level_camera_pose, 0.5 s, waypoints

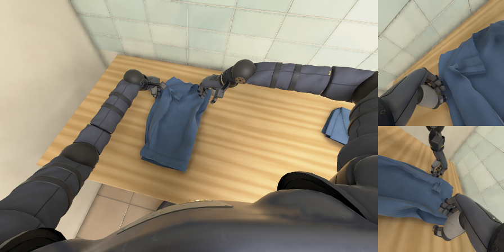R 82 533 445, 0 100 0, -78 0 63, 36, tips 15 21 124, 21 72 125, 4 73 125, -13 73 122, -27 75 109. L -162 598 524, 0 100 0, -22 0 -98, 7, tips 15 -36 124, 21 -58 125, 4 -58 125, -12 -59 121, -28 -61 109. Base. Head -11 60. Camera 1414, 0 87 50, 100 0 0
R520633361500600500422500563036t500500500i500500500m500500500r500500500l500500500 L459650381500600500478500402007t500500500i500500500m500500500r500500500l500500500 B500500500 E500500

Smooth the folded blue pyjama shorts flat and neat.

R513638360500600500422501562036i500500501m499500500 L459650381500600500478500402008t500500499i501499500
